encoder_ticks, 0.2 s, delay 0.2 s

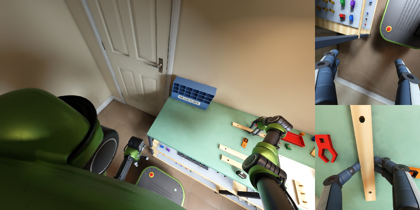R joints 21 43 49 17 -54 153, 735 -449 816, 0 -1 -100, -100 0 0, 28, tips 0 -24 144, 12 21 146, -12 21 146. L joints 9 -38 124 0 -110 0, 204 240 705, 25 4 -97, -95 -15 -26, 126, tips 0 75 145, 12 -74 147, -12 -74 147. Torso joints 579. Base. Camera 99 34 1577, 54 28 -79, 46 -89 0
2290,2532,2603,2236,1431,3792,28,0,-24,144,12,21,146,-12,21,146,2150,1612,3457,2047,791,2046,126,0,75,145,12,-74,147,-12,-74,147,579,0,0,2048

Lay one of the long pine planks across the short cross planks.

2299,2512,2660,2236,1394,3794,12,0,-7,139,12,8,142,-12,8,142,2150,1612,3457,2047,791,2046,126,0,75,145,12,-74,147,-12,-74,147,579,0,0,2048
